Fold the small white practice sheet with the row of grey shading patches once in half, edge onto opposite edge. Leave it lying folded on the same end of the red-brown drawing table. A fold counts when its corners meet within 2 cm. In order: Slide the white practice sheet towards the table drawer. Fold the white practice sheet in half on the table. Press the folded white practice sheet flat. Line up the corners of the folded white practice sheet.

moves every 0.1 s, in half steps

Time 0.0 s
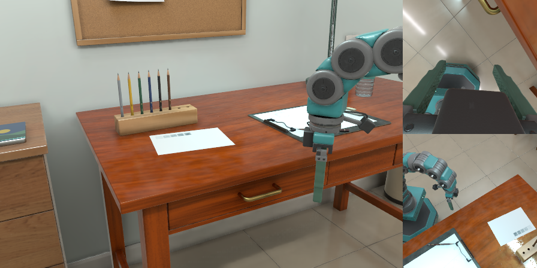C520 R565603428500600500534500594080e615536395

R502498499
R502494499
R502480499e500482500
R501464502e500464500
R501452502e498456501
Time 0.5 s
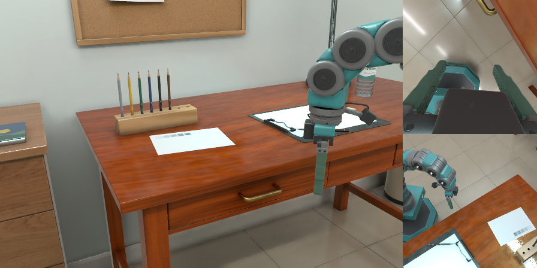C520 R565597428500600500534500594080e615532395

R502448499e499456503
R502450499e501458502
R503458501e500460500
R503466501e499462498
R502478499e499470498
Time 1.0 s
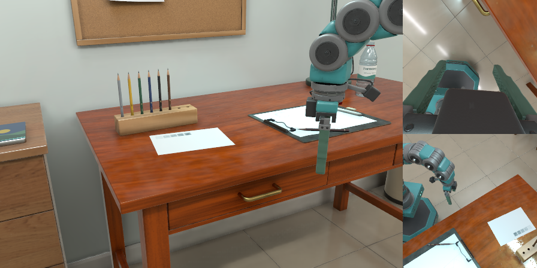C520 R565586428500600500534500594080e615520395

hold
hold
hold
hold
hold
R483488518504494513500
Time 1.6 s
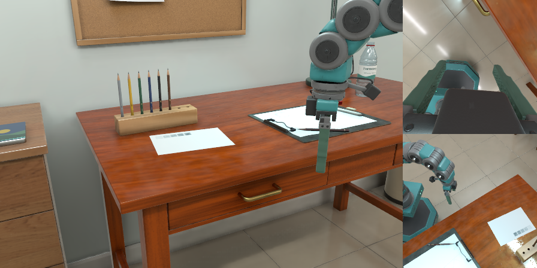C520 R565585427500600500534500594080e615519395

R465478535511486526500
R461474541515484531500
R459472541519484530500
R459470541522484528500
R459470541524484528500
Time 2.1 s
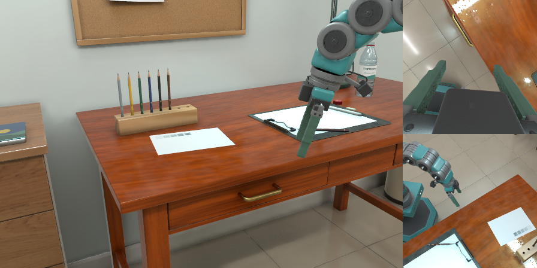C520 R554579438475596512521493598080e622517396

R457470542525484525500
R452470546527484523500
R449474549530484519500
R446476552533484516500
R442478553534486512500
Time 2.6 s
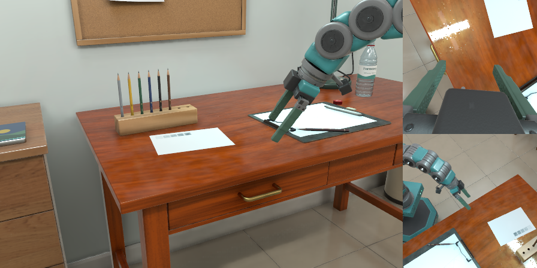C520 R542573449456586527510474596080e622518396

R440482554534486507500
R437484557537486502500
R436488555537488498500
R433492557537488496500
R433492557535488492500
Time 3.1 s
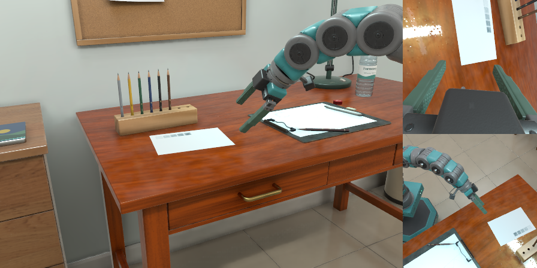C520 R522569465450572548497443582080e608524398

R433494557535490490500
R430496555536492488500
R434498554535492486500
R433498552533494485500
R440500546528496484500
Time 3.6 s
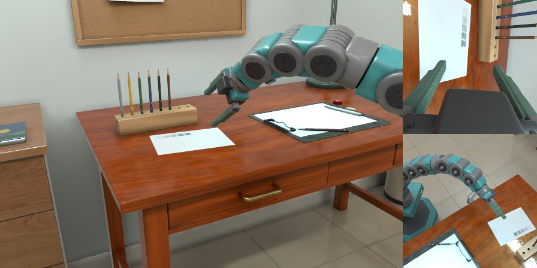C520 R504569480455561565481422560080e587539405

R446500540527496487500e429568528
R460500531521496488500e443556517
R480498515513498494500
hold
hold
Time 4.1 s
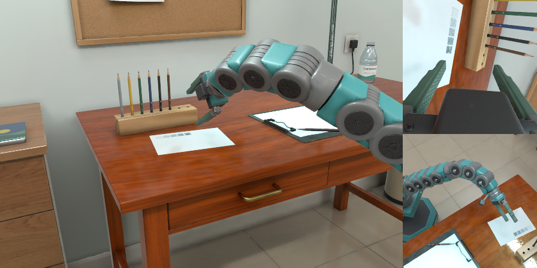C520 R494569486459555573473416548080e576550410

R502496499
R494508502
R484526508498500501500
R475542513496500499500
R473546513
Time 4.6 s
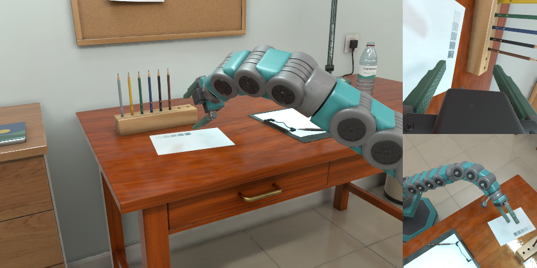C520 R491574488459556572473417549080e572556412

R477546512497500499500e465552516
R489526506e484522508
R497518499500498500500e508492497
R505504490500490500500e528462490
R513502481500480500500e549446490
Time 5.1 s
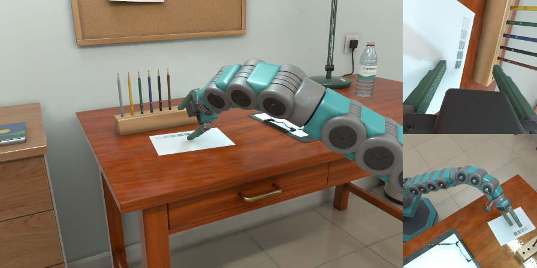C520 R488581488457557570470418548079e571557413

R518504473500472500500e563440485
R523504467497468499500e564440483
R523504461497464499500e561446488
R522504459497462499500
R524502460499462498500
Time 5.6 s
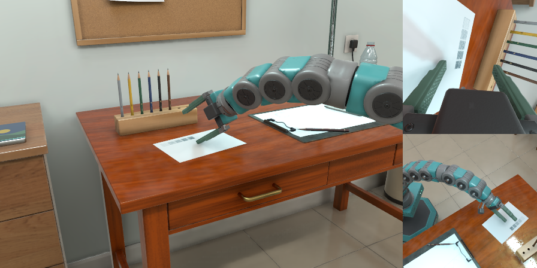C520 R493581480440556557459417539079e589542409

R524502458499462498500
R524502458497462499500
R526502457497462499500
R523502456500462500500
R525504456499462498500
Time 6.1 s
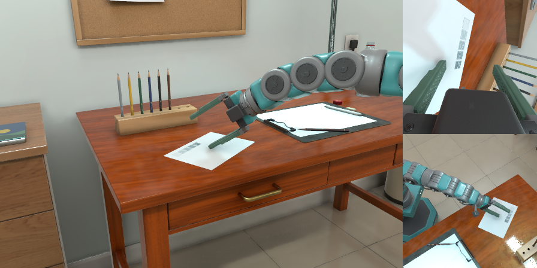C520 R499581468423556529447417520079e606536416

R525504456499460498500
R526504457499460498500
R528504457499462498500
R529504456497462499500
R528504457497462499500
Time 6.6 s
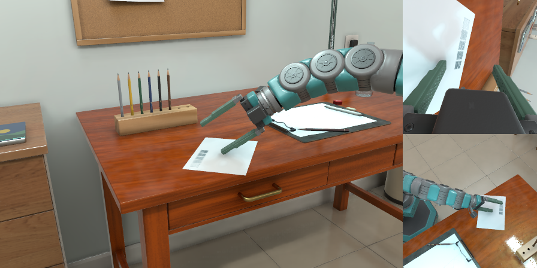C520 R507581456417556500444417500079e617539425

R529504456499460498500
R529504456499460498500
R531504456499462498500
R532504457499462498500
R532504457499460498500e487512517
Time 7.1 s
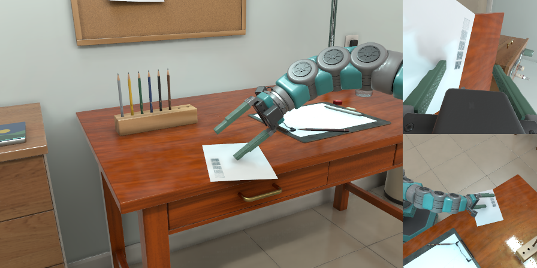C520 R514581444422556472448417480079e620544431

R532504457499460498500
R533504461499464498500
R526504466499470498500
R519502476499478498500
R511494488499488498500
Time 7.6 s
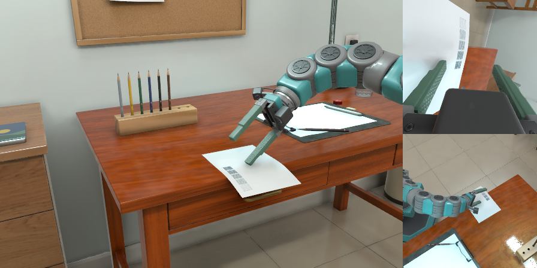C520 R521581436433557452455418465079e616546433

R504482494499498498500
R504464494499506498500
R506454494500514500497
R507468489500522500500
R509488484499528498495
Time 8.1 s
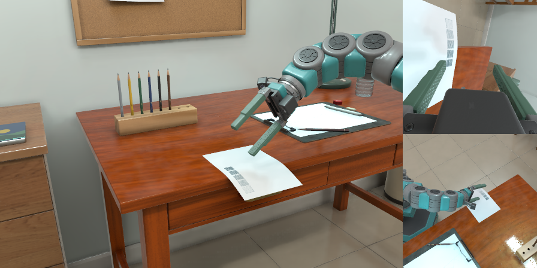C520 R522574433431557456452418469080e621540430

R511496483499534498500e569474472
R511498483501536497496e568480469
R510496480502538499500e560470459
R514498480502538499500
R516496480502538499500
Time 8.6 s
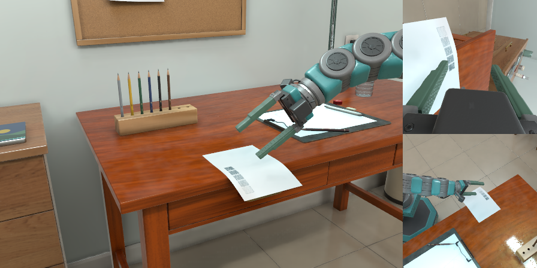C520 R525574428421558482443419487073e638532420

R515500482499538498495
R514500480499538498500
R515500482500538500500
R514502480500538500500
R516502480500536500495
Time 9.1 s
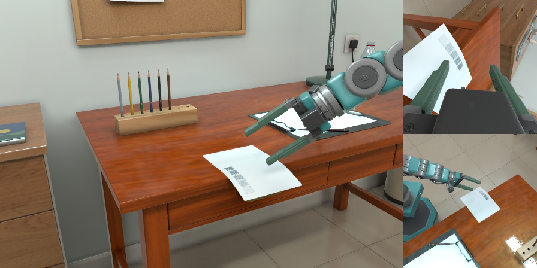C520 R529574423420559512442419508068e642521395

R518504479501536502500
R517506482501538504500
R517512482501538504500
R517510482502536506500
R515506489502526506500
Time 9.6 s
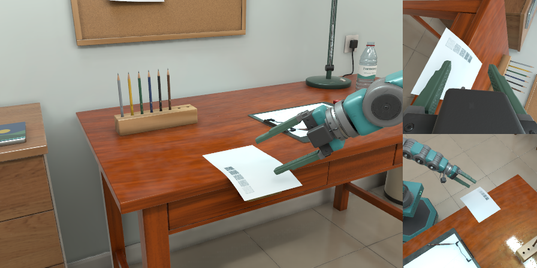C520 R534577418427556540451417527063e637522362

R508504497501512502497e495508472
Re504496511
Re507492521
hold
Re508496518
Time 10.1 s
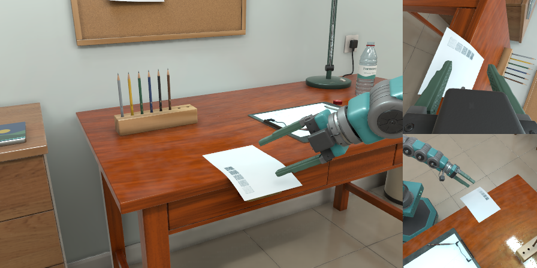C520 R534577417429555544454416529060e637522361

Re510496522
R503498501e510496522
Re508496523
Re508496523
R502500499501504502497e503500508
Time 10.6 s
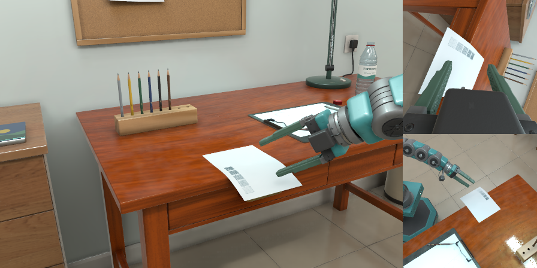C520 R535577417429555544453416529060e639521367

R508508493504516505500e488512451
R513512487504526507500e476522411
R510508492504520505500e484516446
Re499502498
hold
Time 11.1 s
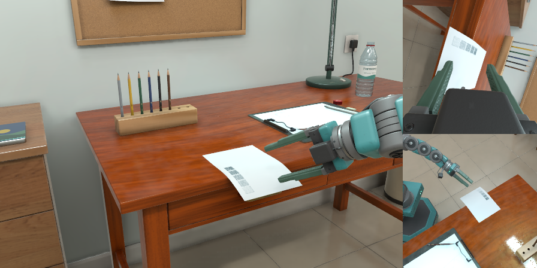C520 R536580415434551555461414532057e637524356

Re506494523
Re508492531
R503500501500500500497e506494525
R507508496504512505497e490510476
R511520490510524509500e472530423
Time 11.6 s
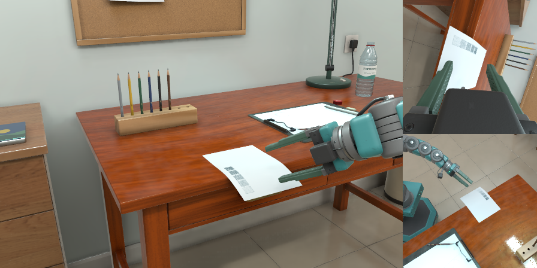C520 R537580415435549558464413533056e637524359

R509518490509520508500e477526438
Re492506490
Re502494518
R503502501501504502500e497500505
R507518496510516509500e476528455
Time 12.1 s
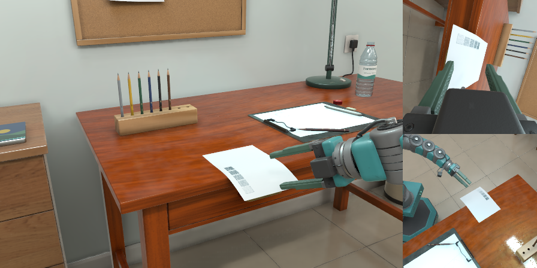C520 R538583414439544566470410532054e634527353

R509532490518524515495e455558405
R509540490522526514500e445580388
R510544492522528514492e440590398
R509540490522528516500
R508534491521524512500
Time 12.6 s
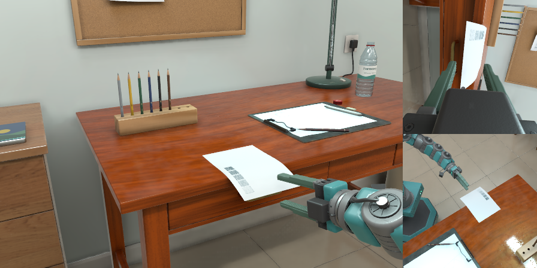C520 R541594411453521586490402518046e620548326

R504518494
R502506499503504501500
hold
hold
hold
hold
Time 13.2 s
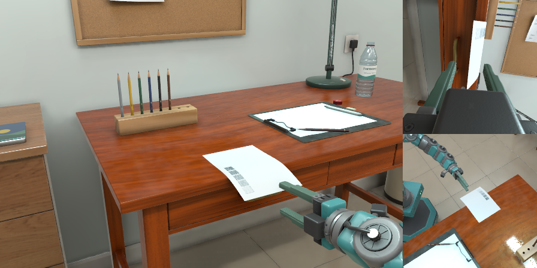C520 R541596410458515589494401514046e616554322

hold
R503496503
hold
R503498501
hold
R501498502
R489498525501500502500
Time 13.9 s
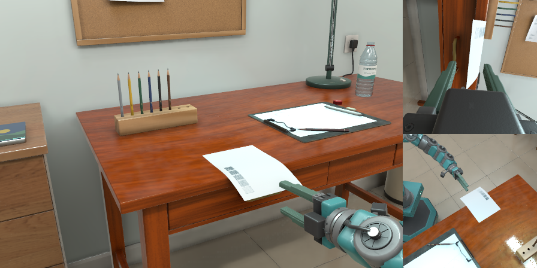C520 R541596410458515589494401514046e616553322

R475500557505500503500
R466502575507500502500
R466500579508500504500
R466500581506500504500
R466502579505500503500
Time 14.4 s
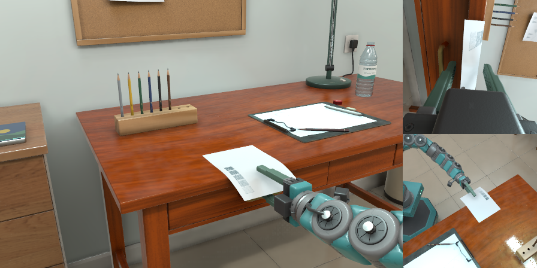C520 R531596432459509591497400508046e603562330

R474500561505500503500
R486502534
R496506514
R501512504500498500496
R504510499493498498500
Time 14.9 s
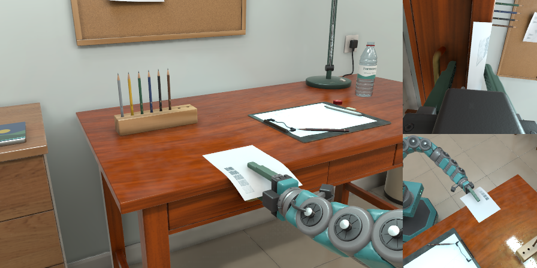C520 R528598438458507591497400507047e597568335

R504502494485500494489
R509498489478500491500
R511498482475500489483
R509502484475500487500
R505504490475500487500
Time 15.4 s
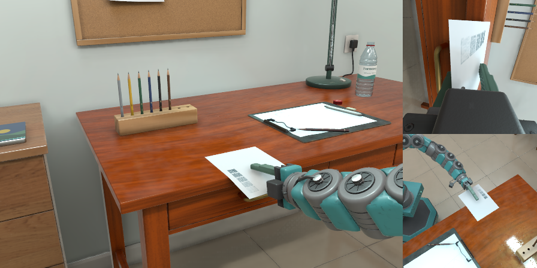C520 R530596435460527587489404525031e602549343

R503502495480500492500
R501500497
R503490497497500499497
R505476496497500499490
R504468499497500499483e515472520
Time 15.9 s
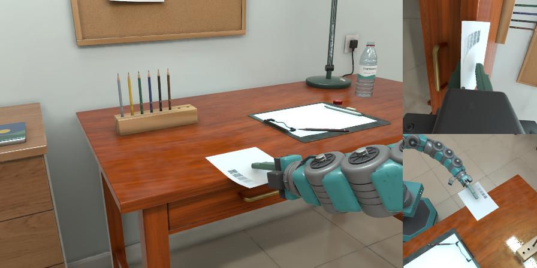C520 R530592433460534585486406531015e606540350

R503466503e511476520
R501478504e508486510
R501490502e501496502
Re497502499
hold
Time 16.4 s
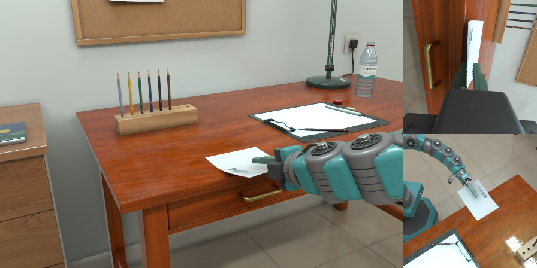C520 R530589434460534585486406531009e608537353

hold
R503498501500500500490
hold
hold
hold
hold
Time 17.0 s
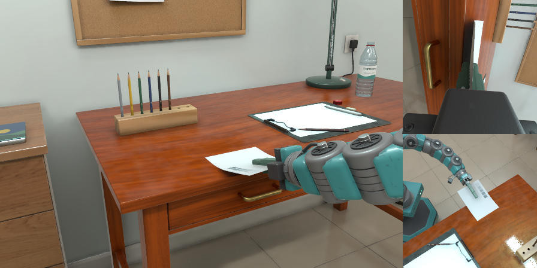C520 R530589434461534585486406531002e608537353

hold
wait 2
R514466472490500497500
R526434447478500493500
R534424438473502488500
R531436443469502483500
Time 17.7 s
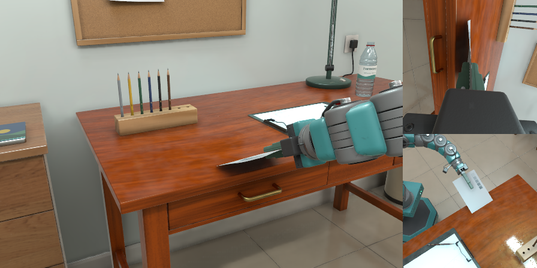C520 R535575423463550578480413546002e618525359

R524444447467502484500
R521456457467500484500
R518476466467500484500
R513500477470502485500
R501542502482502489500
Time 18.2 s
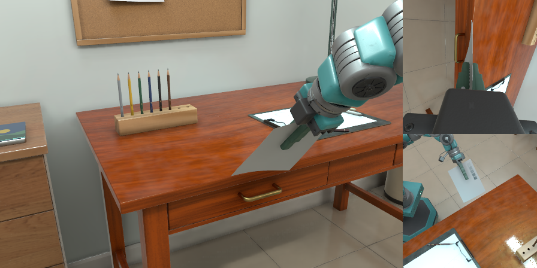C520 R540568413472574561469433567002e621517370

R489572525492500496500
R491552522
R501516508
hold
hold
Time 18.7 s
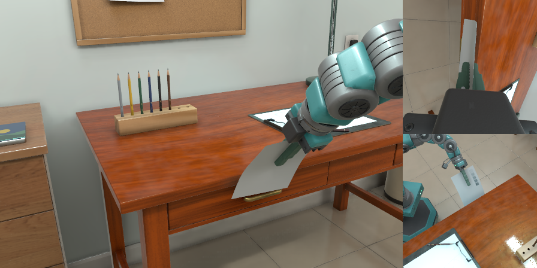C520 R538579417473576558468436570002e618520374

hold
hold
hold
hold
hold
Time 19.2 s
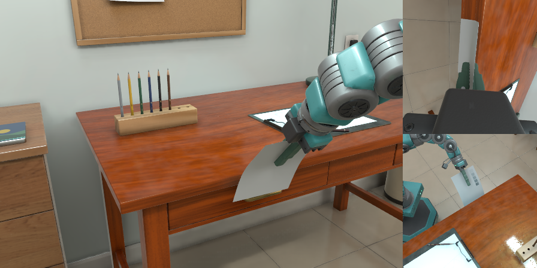C520 R538579417473577558468436570002e618520374

R484514539508500504500
R467526577517500507500
R464524586525500511500
R468508579531500517500e481524500
R471502571534500518500
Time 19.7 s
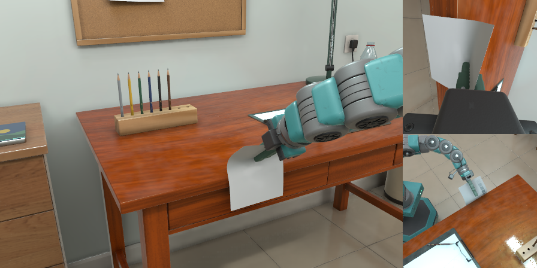C520 R530584435467560573475420555002e612525376

R474500566533498516500
R477502563533498516500
R476502559533500516500
R477502556533500516500
R479504551532498514500
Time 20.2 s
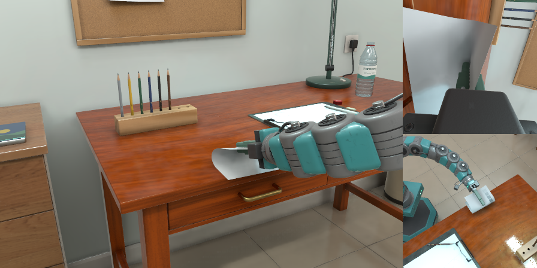C520 R522585451461530587488405527002e601536367

R486508541527498512500
R490516527518500509500
R496520512510500505500
R501520504508500504500
R503512501
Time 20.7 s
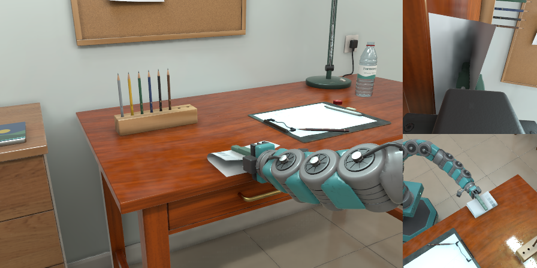C520 R520589456459515590494401513002e592551359

R503502501500500500521
R501498504492500496500
R502494506487500494533
R500494506485502494500
R500496506485504494531
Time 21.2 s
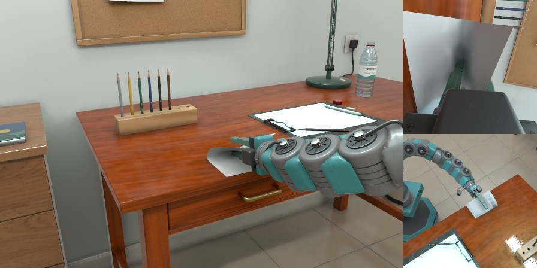C520 R520586457460522589491402520027e594545364

R500498506485504492500
R501502508483504493526
R499504511483506493500
R499508515482508491520
R496508520480508492500
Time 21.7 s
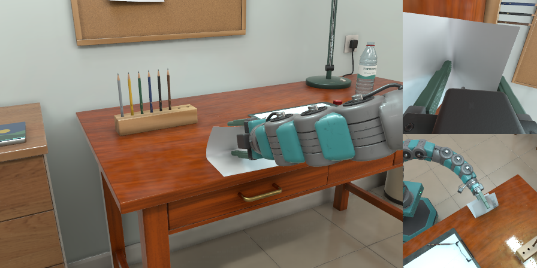C520 R519582459465534588488406532065e595538374

R494510527480508492519
R491508530483510493500
R490510533485512494500
R490508533485512494500
R496500531486510496500
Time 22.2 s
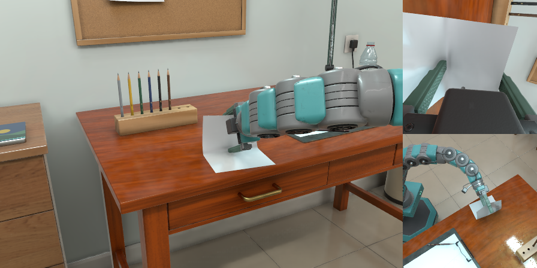C520 R517581465475547585487412545078e590537385

R501466516491504505500
R509428501496498514496
R513408494496494520497
R510412499494490525490
R506424506491488529500
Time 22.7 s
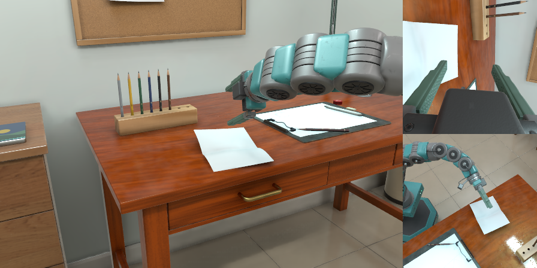C520 R517563466466549581497414551076e598529388

R502438512487486530486
R496450514485484530500
R498456513484484529500
R499472509491490518500
R501490504498496507500
